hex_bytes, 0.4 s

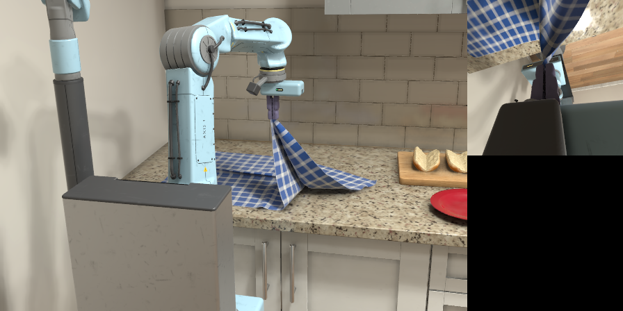R 89 380 1463, 1 100 -1, 93 -1 -36, 1. Base. Camera 1541, -1 32 95, 100 3 0

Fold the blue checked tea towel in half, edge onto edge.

7DD3598087FF7F9603FF1800800800
